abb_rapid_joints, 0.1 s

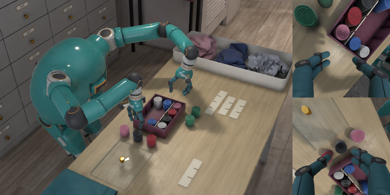R joints 111 71 -65 115 102 -96 -71, 454 -171 117, 0 0 -100, -79 62 0, 50, tips 0 -34 145, 12 33 147, -12 33 147. L joints 116 58 -76 81 -67 95 -100, 541 149 98, -22 -13 -97, -83 -49 26, 56, tips 0 37 146, 12 -36 147, -12 -36 146. Torso joints 380. Base. Camera 1045 -1312 1262, -34 71 -62, 91 41 -2
T_ROB_R: MoveAbsJ [111.2,70.9,-64.9,115.3,102.2,-95.8,-70.7], vmax, fine, tool0;
T_ROB_R: g_MoveTo 49.7;
T_ROB_R: Set_thumb [0.0,-33.8,145.4];
T_ROB_R: Set_index [11.5,32.6,146.6];
T_ROB_R: Set_middle [-11.5,33.4,147.0];
T_ROB_L: MoveAbsJ [115.7,58.4,-76.4,80.5,-67.1,94.9,-100.5], vmax, fine, tool0;
T_ROB_L: g_MoveTo 55.6;
T_ROB_L: Set_thumb [0.0,36.7,145.6];
T_ROB_L: Set_index [11.5,-36.2,146.9];
T_ROB_L: Set_middle [-11.5,-35.9,146.3];
Set_torso [380.4];
Set_base [0.0,0.0,0.0];

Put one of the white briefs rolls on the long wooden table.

T_ROB_R: MoveAbsJ [110.4,70.8,-63.9,115.7,101.7,-96.1,-85.9], vmax, fine, tool0;
T_ROB_R: g_MoveTo 50.0;
T_ROB_R: Set_thumb [0.0,-33.6,145.3];
T_ROB_R: Set_index [11.5,32.9,146.7];
T_ROB_R: Set_middle [-11.5,33.8,147.0];
T_ROB_L: MoveAbsJ [117.0,57.2,-76.3,89.8,-71.9,95.5,-115.3], vmax, fine, tool0;
T_ROB_L: g_MoveTo 55.9;
T_ROB_L: Set_thumb [0.0,36.5,145.4];
T_ROB_L: Set_index [11.5,-36.3,146.9];
T_ROB_L: Set_middle [-11.5,-35.3,146.3];
Set_base [-0.1,0.1,0.0];
